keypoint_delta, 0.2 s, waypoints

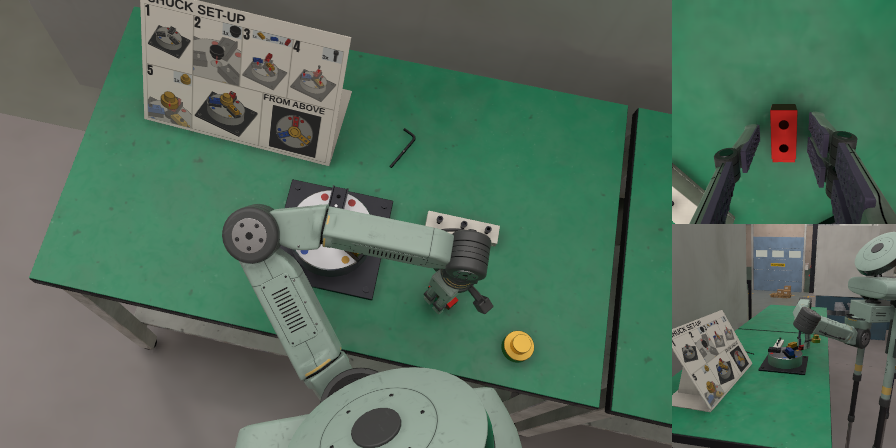R 235 1379 358, 0 100 0, -77 0 -64, 48. Base. Camera 2256, 1 94 34, 100 -1 0

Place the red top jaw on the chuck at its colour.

R500499500469500474531500526 B500500500
